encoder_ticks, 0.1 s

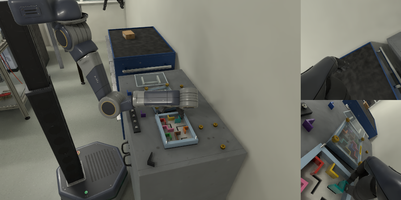R joints 62 38 -26 65 60 -102 -109, 456 -425 38, 26 1 -96, 25 97 8, 0, tips 16 38 125, 16 54 126, 6 45 64, -10 42 57, -22 41 52. L joints 80 94 -46 114 90 -98 34, 398 311 383, 0 0 -100, -100 0 0, 96, tips 15 12 123, 21 -106 124, 4 -106 125, -13 -107 122, -28 -104 102. Torso joints 690. Base. Camera 17 -979 643, 36 72 -60, 90 -44 0
2751,2481,1756,2789,2733,890,803,0,16,38,125,16,54,126,6,45,64,-10,42,57,-22,41,52,2953,3112,1523,3342,3070,930,2435,96,15,12,123,21,-106,124,4,-106,125,-13,-107,122,-28,-104,102,690,0,0,2048

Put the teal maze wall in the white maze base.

2750,2479,1755,2786,2732,893,800,0,16,46,122,17,45,123,6,45,64,-11,42,58,-21,41,52,2952,3112,1522,3342,3070,930,2435,96,15,12,123,21,-106,124,4,-106,125,-13,-107,122,-28,-104,102,690,0,0,2048
